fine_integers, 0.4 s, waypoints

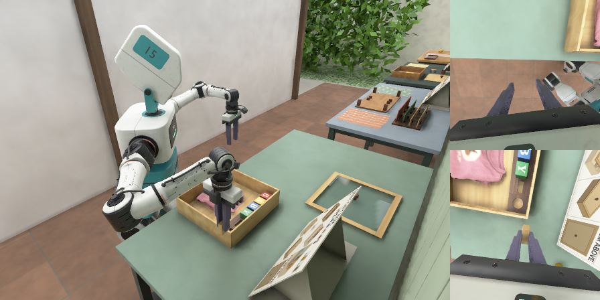R 353 -431 148, -1 0 -100, 74 -68 0, 17. L 425 231 136, 0 0 -100, -56 -83 0, 60. Base. Camera 352 -1090 801, 2 88 -48, 100 -4 -3
35343,-43093,14815,-28740,-12654,111,1711,42464,23073,13622,30009,-9176,-51,5977,0,0,0

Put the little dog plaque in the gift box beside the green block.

40853,-30427,12042,-28843,-12392,30,1026,42470,23086,13608,29998,-9173,-51,5977,1,4,2
